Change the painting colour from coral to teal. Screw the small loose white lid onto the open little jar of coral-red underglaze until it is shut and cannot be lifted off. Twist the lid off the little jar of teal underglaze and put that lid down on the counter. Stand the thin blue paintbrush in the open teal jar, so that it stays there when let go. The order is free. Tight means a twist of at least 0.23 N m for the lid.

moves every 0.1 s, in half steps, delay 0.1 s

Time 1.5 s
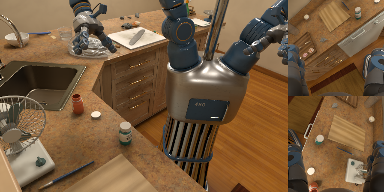C536 R466568408543567439444466424114t500428616i515570617m485570617e505495470 L598560397432562460476533591115t500572616i515429617m485429617e675503480

hold
R500502500 L500502500
R500510500e500512500 L500510500e500512500
R500522500e500524500 L500522500e500524500
R500532500e501534501 L500532500e499534501
R500540500e500540500 L500540500e500540500
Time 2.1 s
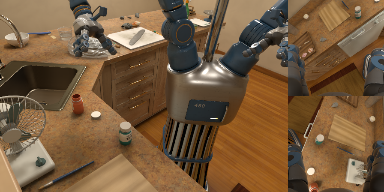C536 R466572408543567439444466424114t500428616i515570617m485570617e504500470 L598564397432562460476533591115t500572616i515429617m485429617e675507480

R501550501e497544500 L499550501e502542496
R500550500e496544498 L500552500e502542496
R499546501e497542500 L500548500e500542497
R500542500e500542500 L500542500e500542500
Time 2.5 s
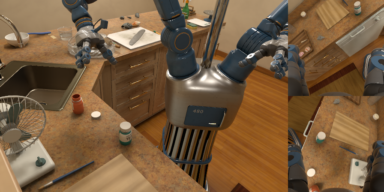C536 R466581408543567439444466424114t500428616i515570617m485570617e504507469 L598573397432562460476533591115t500572616i515429617m485429617e675514479

R500542500e500542500 L501540501e500542500
R500538500e500540500 L501538501e500542503
R500538500e500540500 L500538500e500540500
R500538500e501540501 L500538500e500540500
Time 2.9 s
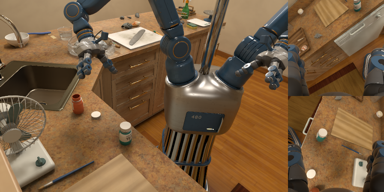C536 R466591408543567439444466424114t500428616i515570617m485570617e504516469 L598583397432562460476533591115t500572616i515429617m485429617e675523480

R500540500e500540500 L500540500e500540500
R500540503e500540500 L500540500e500540500
R501540501e500540500 L500540500e500540500
R500540500e500540500 L500540500e500540500
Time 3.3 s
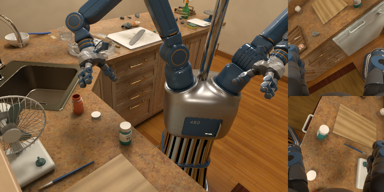C536 R466600408543567439444466424114t500428616i515570617m485570617e504525469 L598591397432562460476533591115t500572616i515429617m485429617e675532479

R500538500e500540500 L500538500e499540501
R500538500e500540500 L500538500e499540501
R500540500e500540500 L500540500e500540500
R500540500e500540500 L500540500e500540500
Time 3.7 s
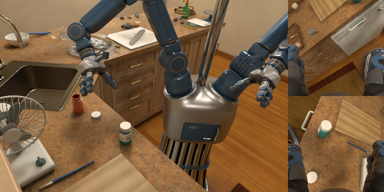C536 R466608408543567439444466424114t500428616i515570617m485570617e504534469 L598600397432562460476533591115t500572616i515429617m485429617e675541480

R500538500e500540500 L500538500e501540501
R500532500e503538500 L500532500e500540503
R499524501e506534503 L500524500e498536507
R500512500e504520502 L501512501e500522506
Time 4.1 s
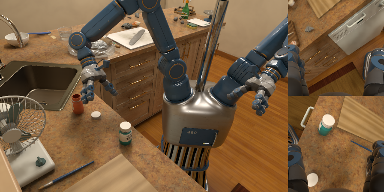C536 R466617408543567439444467424114t500428616i515570617m485570617e504543469 L598608397432562460476533591115t500572616i515429617m485429617e675550480

hold
hold
hold
hold
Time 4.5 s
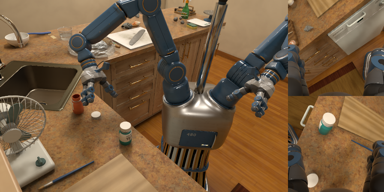C536 R466618408543567439444466424114t500428616i515570617m485570617e505545470 L598610397432562460476533591115t500572616i515429617m485429617e675553480

hold
R500502503500498503500t500504500i500495500m500495500 L489500499501500499500t500495500i500506500m500506500
R497504506501494507500t500511500i500489500m500489500 L473500500503500497500t500489500i500511500m500511500
R495506507504490513500t500511500i500489500m500489500 L452500503504498496500t500488500i500512500m500512500
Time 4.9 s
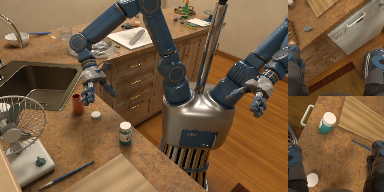C536 R466618408543567440446466423114t500430616i515568618m485568618e505545470 L596610397433562460476532592114t500569616i515433618m485433618e675552480

R494508508506488519500t500510499i500490499m500490499 L432500505506498495500t500489499i500510499m500510499
R492512512507482526500t500510499i500490499m500490499 L415502507507498493500t500490499i500511499m500511499
R489516515510476532500t500511500i500489500m500489500 L400506512509498495500t500489500i500511500m500511500
R486518518512470535500t500511500i500488500m500488500 L397512520509498498500t500494501i500505501m500505501
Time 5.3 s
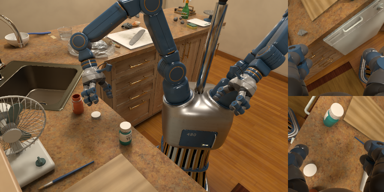C536 R465621410538577448461462416088t500444616i515554617m485554617e506545470 L580610398436567463476529593087t500556616i515446617m485446617e665546473

R486520521514466536500t500502500i500498500m500498500 L398516527506500500500t500499500i500502500m500502500
R486520521514464536500t500511500i500491500m500491500 L402522532506502503500t500499500i500501500m500501500
R486520521515464535500t500503500i500497500m500497500 L406526533507502507500t500489499i500509499m500509499
R486520521517462531500t500504500i500496500m500496500 L408526535507502510500t500499500i500501500m500501500
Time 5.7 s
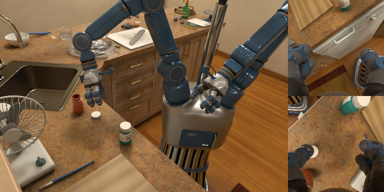C536 R462625414526590464495464407071t500453616i515546618m485546618e507544470 L558615404436569467476523594079t500552616i515450618m485450618e651541461

R486520521518462529500t500507499i500494499m500494499 L408524535505504512500t500495500i500505500m500505500
R486520521518462529500t500515497i500487498m500487498 L405520532505506514500t500502500i500498500m500498500
R488518519518462526500t500500499i499500500m501500500 L404518525505506517500i500499500m500499500
R489516518520464522500t500496500i500503500m500503500 L404518522506508522500e423508454
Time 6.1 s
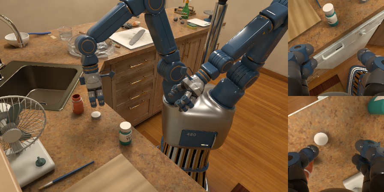C536 R459630419513598483529480407053t500462615i515538617m485538617e508544470 L537620411429564472478517596071t500547616i515454617m485454617e635539452

R489516515519470518500i500506501m500506501 L403516523504510526500e422516449
R492512512515476514500 L403516523504510529500
R495508510512482511500 L403516520505510533500
R497504506507490507500 L404516519505512536500
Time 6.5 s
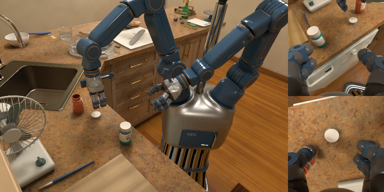C536 R457633422503600497550496414064t500456616i515543618m485543618e508544469 L515624416416550480482509598073t500548616i515453617m485453617e618542441

R499504501503496503500 L404516519504514537500
R499502501501498501500 L414514518504514537500e424558439
L430512515503512533500
L450508510500508524500
